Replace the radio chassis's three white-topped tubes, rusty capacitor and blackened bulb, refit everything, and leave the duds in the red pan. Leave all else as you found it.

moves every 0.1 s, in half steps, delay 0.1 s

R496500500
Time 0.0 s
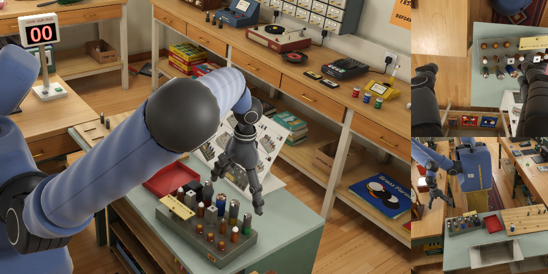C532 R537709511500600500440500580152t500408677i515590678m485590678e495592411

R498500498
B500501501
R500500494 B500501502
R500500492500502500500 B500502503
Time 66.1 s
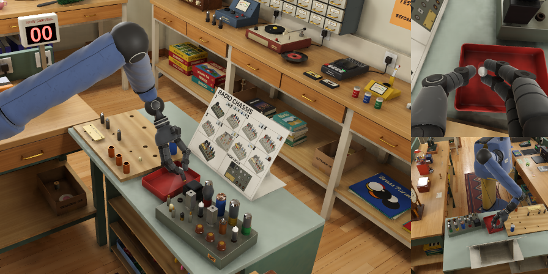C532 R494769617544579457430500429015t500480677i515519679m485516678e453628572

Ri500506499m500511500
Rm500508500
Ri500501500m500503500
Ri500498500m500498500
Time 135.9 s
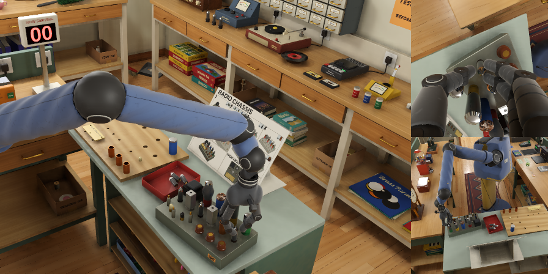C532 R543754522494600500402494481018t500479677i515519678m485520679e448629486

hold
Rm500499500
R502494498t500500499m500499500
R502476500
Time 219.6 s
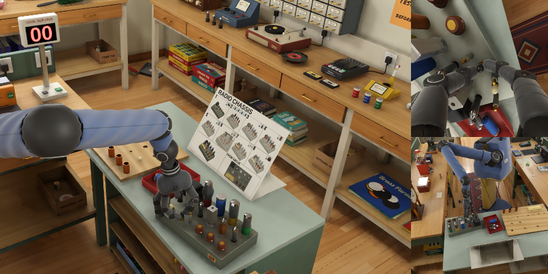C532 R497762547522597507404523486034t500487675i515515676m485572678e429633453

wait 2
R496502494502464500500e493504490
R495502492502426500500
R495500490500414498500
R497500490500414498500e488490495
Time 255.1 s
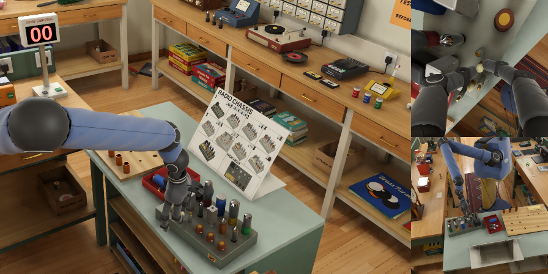C532 R496762545511597521445524420035t500486675i515514676m485572678e423630450

R502504502500590500500
R502504502500588500500
R504504502500586500500e530504532
R502504500500570500500
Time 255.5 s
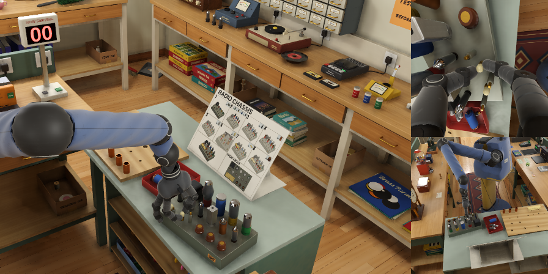C532 R497762546521597510407523471035t500486675i515514676m485572678e427632452

R502502498500536500500
hold
R498504496500502500500
hold
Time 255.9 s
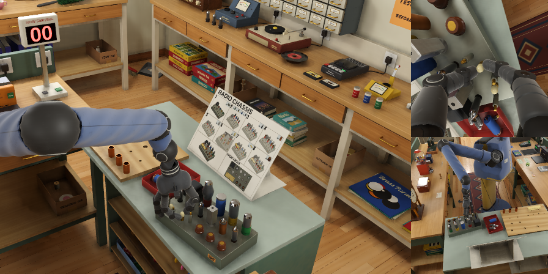C532 R497762546523597507404524486035t500486675i515514676m485572678e428632454

hold
Rt500494500i500504499
Rt500495499
Rt500496499
Rt500496499i500506501
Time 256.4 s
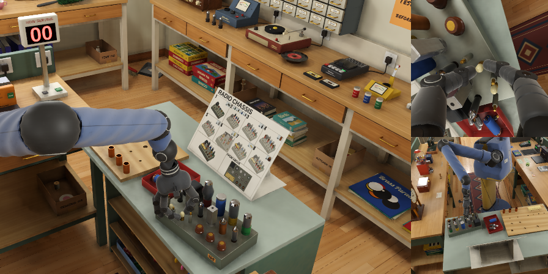C532 R497762546523597507404524486041t500481674i515517675m485572678e428632454

Rt500499500i500503501
Rt500500501
Rt500500502i500500501
Rt500499502i500500501
R502502498i500500501
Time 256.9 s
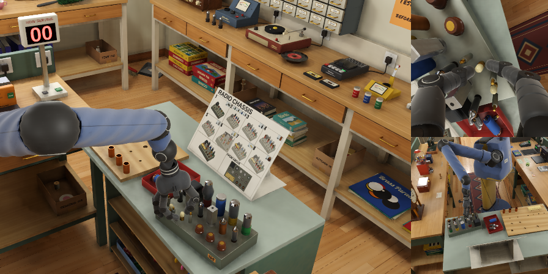C532 R497762546523597507404524486045t500479676i515521677m485572678e428632454

Rt500499501
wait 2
R500504496500464500500
R500504494500428502500
R501504490502416502500e485498485
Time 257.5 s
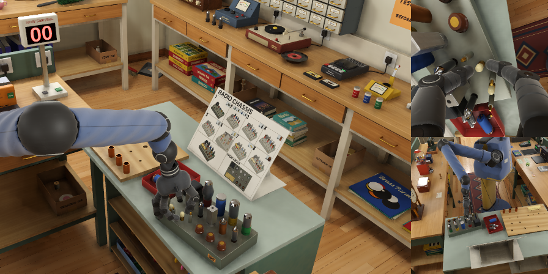C532 R497762546520597512411523461046t500478676i515521678m485572678e426631452

R501504490502414500500e489496489
R500504492502412500500e496490504
R502502492502412500500e503482516
R502504492500412500500t500499501e510476531
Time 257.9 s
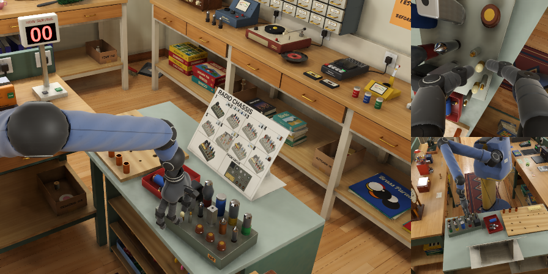C532 R496762545508597522453523415046t500479676i515521678m485572678e424630451

R505504490500410500500t500499500e517470543
R504504492502410502500
R504502492502426500500
R502504494500462500500
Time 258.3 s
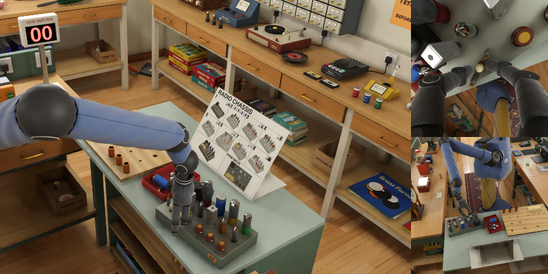C532 R496762544493597522513523404046t500478676i515521678m485572678e427623460

hold
hold
hold
Rt500509499i500491497
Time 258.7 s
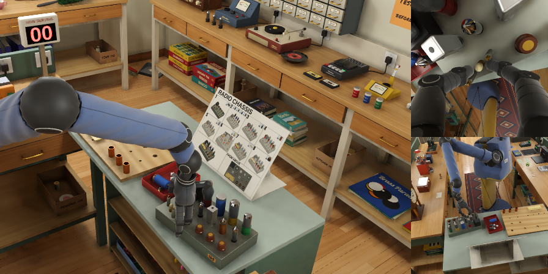C532 R496762543492597522517523404046t500478676i515521678m485572678e427622461

Rt500511496
Rt500511496i500491497
Rt500512495i500492497
Rt500512495i500492497
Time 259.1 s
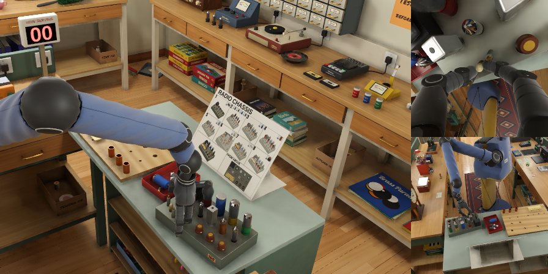C532 R496762544492597522517523404036t500485675i515514675m485572678e427622461

Rt500512494
hold
Rt500511495
Ri500491496
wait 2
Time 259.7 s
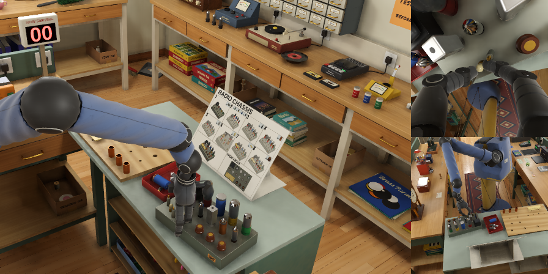C532 R496762544492597522517523404035t500486674i515514675m485572678e427622461

R502502498500538500500
R500502502500578500500
R500502502502592500500e487538453
R502502502502590500500
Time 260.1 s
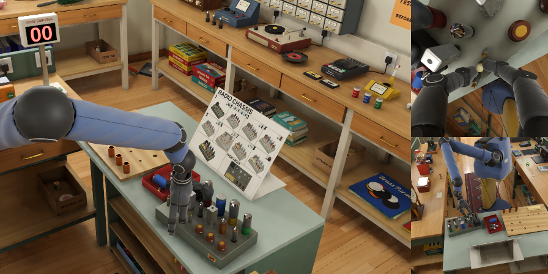C532 R496762545503597523474523406035t500486674i515514675m485572678e425628453

R502502504500590500500
R504502504500590502500e508516496
R504502504500590502500
R504502504500588500500
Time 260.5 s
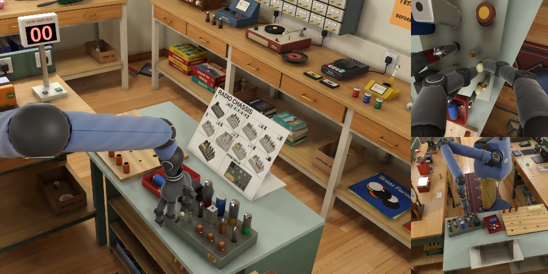C532 R497762546516597517421523444035t500486674i515515675m485572678e425632450

R504504502500588500500e530504528
R504504502500568500500
R502502500500532500500
hold
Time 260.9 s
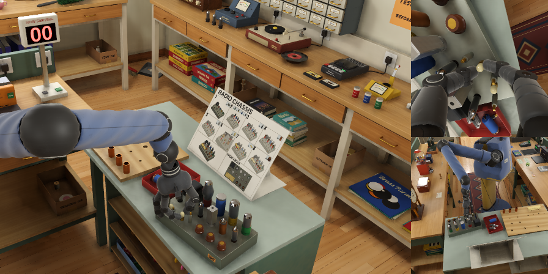C532 R497762547522597508404523486034t500487674i515515675m485572678e429633453

R500502496
hold
R500502498500500500500t500494500i500504499
Rt500495499
Ri500504499
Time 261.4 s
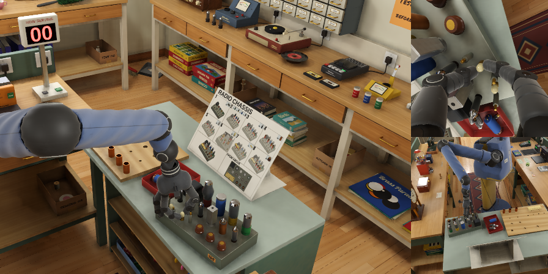C532 R497762547522597507404523487038t500484674i515516674m485572678e429633453

Rt500497500i500505500
Rt500497502i500504502
Ri500500502
Rt500498502i500498501
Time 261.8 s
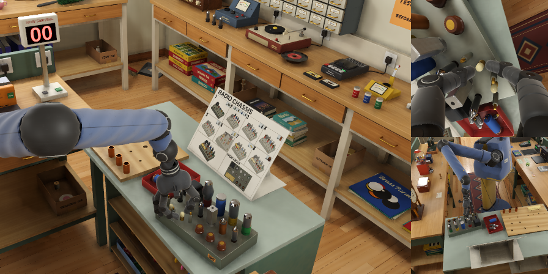C532 R497762547522597507404523486045t500480675i515521675m485572678e429633453

Ri500498501
Ri500500501
Rt500500501
Ri500501502
hold
Ri500500501
R502504496500480500500
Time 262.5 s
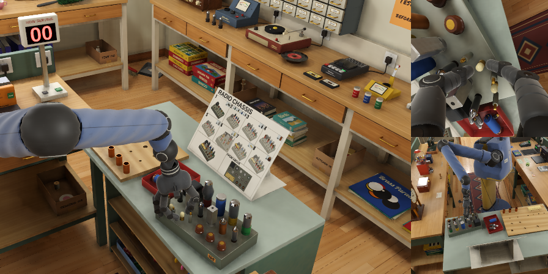C532 R497762547522597507404523486046t500478677i515521678m485572678e429633453

R500504492500444500500
R499502490500420498500e481496483
R501500490502414498500
R501502490502412500500
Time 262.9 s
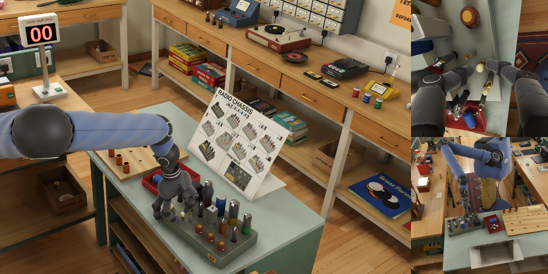C532 R497762546516597517424524440046t500478677i515521678m485572678e424632449

R502504492500410500500
R502504494500410500500t500499500e509480525
R502504492502408500500
R505504490502408500500
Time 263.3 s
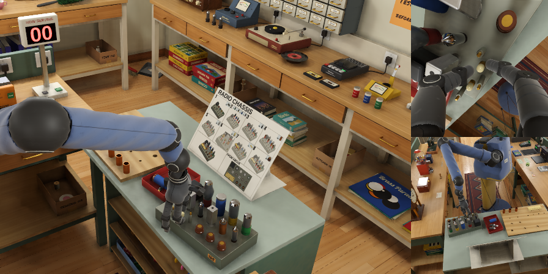C532 R496762545502597524479524405046t500478677i515521678m485572678e425628453

R505504490500418500500
R504504494500452500500
R502504498500484500500
hold
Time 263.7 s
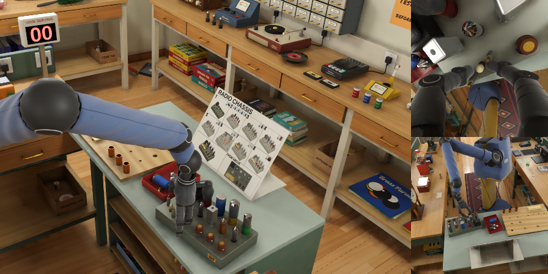C532 R496762544493597523517524404046t500478677i515521678m485572678e427623460

hold
Rt500507500i500494499
Rt500512496i500491497
Rt500512495i500491497
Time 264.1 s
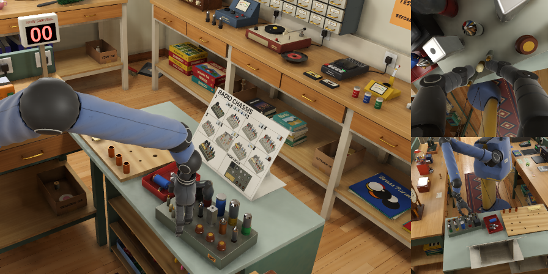C532 R496762544493597523517523404038t500483676i515516677m485572678e427623461

Rt500513494i500491497
Rt500513494i500491497
Rt500513494
hold
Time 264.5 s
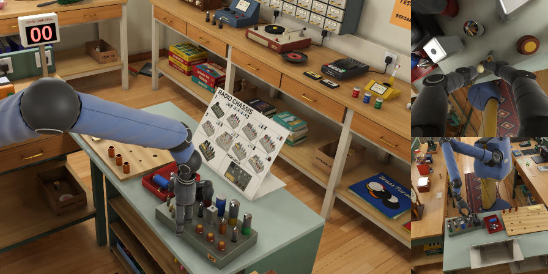C532 R496762544493597522517523404035t500486674i515515677m485572678e427623461

hold
Rt500512494
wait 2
R502502496502538502500e493518476
R500502500502578502500
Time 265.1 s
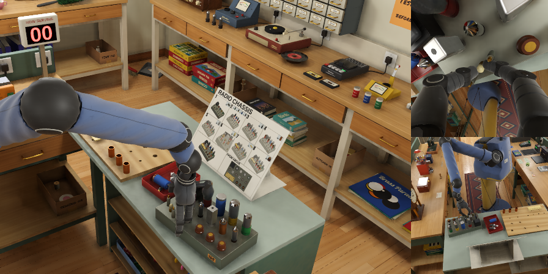C532 R496762544495597523506524403035t500487674i515515677m485572678e427624458

R500502500500592500500
R500502500500592500500e492528469
R502502502500592500500
R502502500500592502500
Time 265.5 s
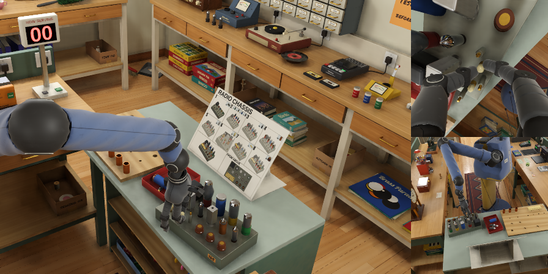C532 R497762546511597521443524421034t500487674i515515677m485572678e424631450

R502504500500590502500e516512505
R502504500500590500500
R502504500500590500500
R502504498500566500500
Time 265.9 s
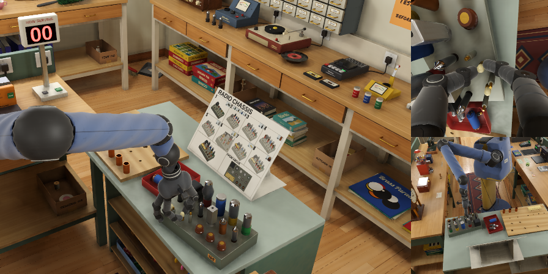C532 R497762546521597510406523474034t500487674i515515677m485572678e427633451

R500502496500530500500
hold
hold
Rt500494500i500504499
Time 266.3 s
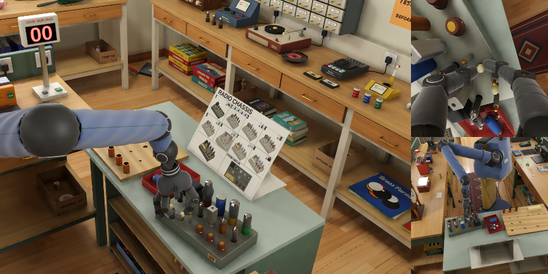C532 R498762546523597507404523487035t500487674i515515677m485572678e428633453

R498504496t500495499
Rt500495499
Rt500496499i500506500
R502504498t500499500i500503501
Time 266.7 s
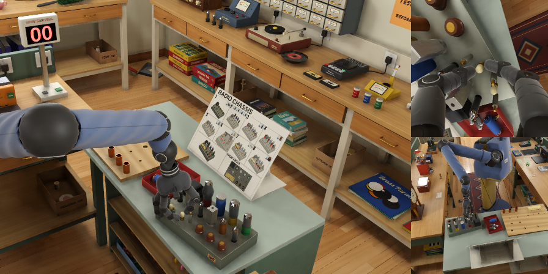C532 R497762546523597507404523487043t500480673i515519676m485572678e428633453

Rt500500501
Rt500500502i500499501
Rt500499502i500499501
Rt500498502
Ri500500501
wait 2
R500502496500464502500
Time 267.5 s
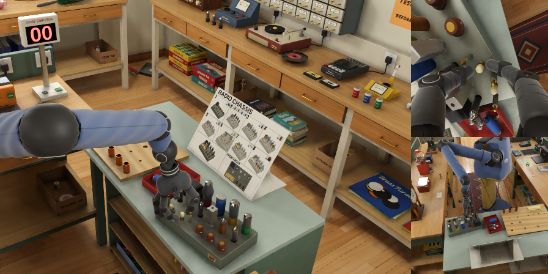C532 R497762546523597507404523486046t500478676i515521678m485572678e428633453

R498502496500428502500e489498489
R498502494500414500500
R500502492502412500500
R500504492502412500500
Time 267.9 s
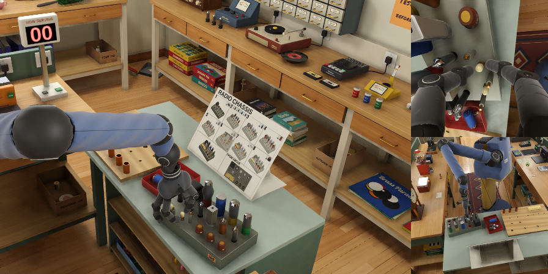C532 R496762546516597516423522441046t500478676i515521678m485572678e424631450

R502502492502412500500e503484516
R502504492500412500500t500499501e512480529
R505504490500412500500e519472543
R506502492502410502500e525466558
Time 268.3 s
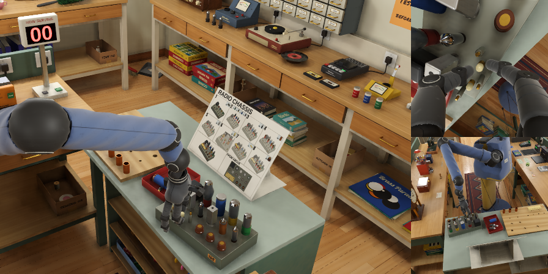C532 R496762544502597523476522405046t500478677i515521678m485572678e425627454

R506502492502426502500e525470556
R504504496502462500500
R502504496500490500500
hold
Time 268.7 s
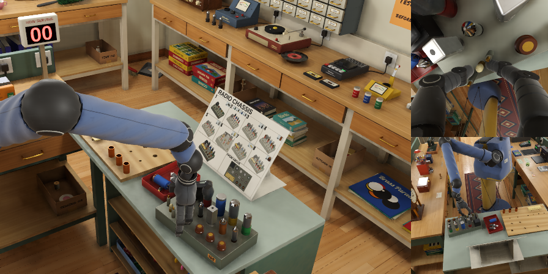C532 R496762544492597522518523404047t500477677i515521678m485572678e428623460

hold
Rt500511497i500491497
Rt500513495
Rt500512495i500491497
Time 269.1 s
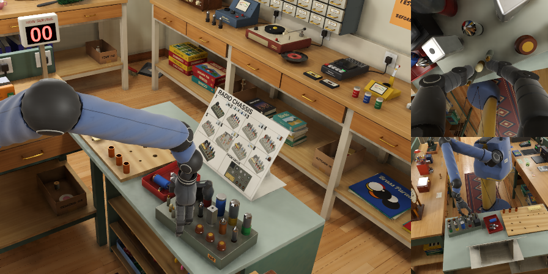C532 R496762544492597522518523404039t500482676i515517677m485572678e428623461

Rt500513494i500491496
Rt500513494
R502502494
Ri500492497
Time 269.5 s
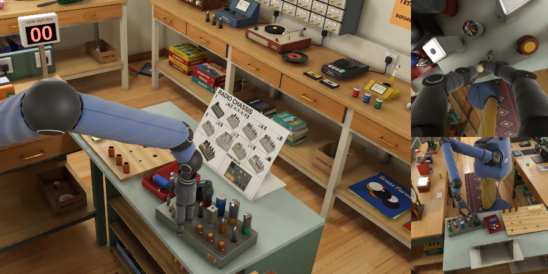C532 R496762544492597522518523404035t500486674i515514676m485572678e428623461

hold
hold
R500502496500540500500
R500502498500578500500
R500502498500592500500
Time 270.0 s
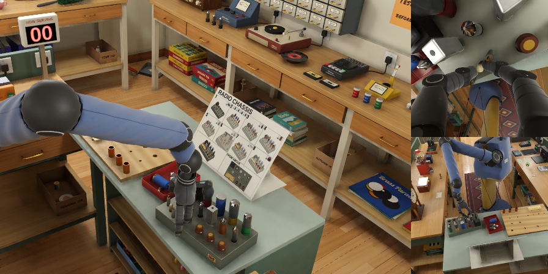C532 R496762544496597523498523403035t500486674i515514676m485572678e426626455

R500502500500594500500e490532463
R500502500500592500500
R502502500500590500500
R502502502500590500500
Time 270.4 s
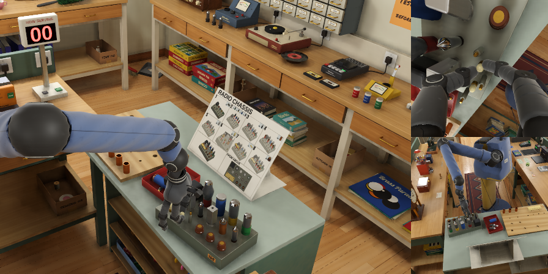C532 R496762545511597520437523426035t500486674i515514676m485572678e424632449

R502502500500590500500
R502504500500588500500e528506526
R502504500500566500500
R500502498500532500500
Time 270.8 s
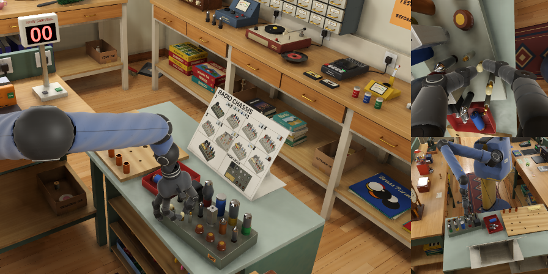C532 R497762546521597510405523478035t500486674i515514676m485572678e428634451

hold
hold
Rt500495500i500504499
hold
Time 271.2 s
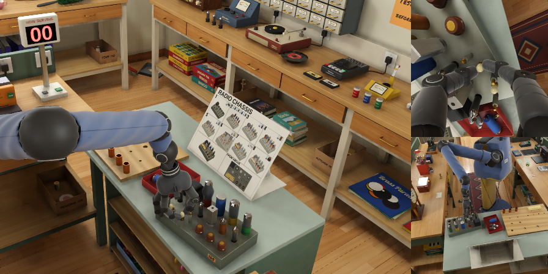C532 R497762546522597508404523486035t500486674i515514676m485572678e428634452

Rt500495499
R502504496t500496499i500505500
Rt500499500i500505501
Rt500500502i500503502
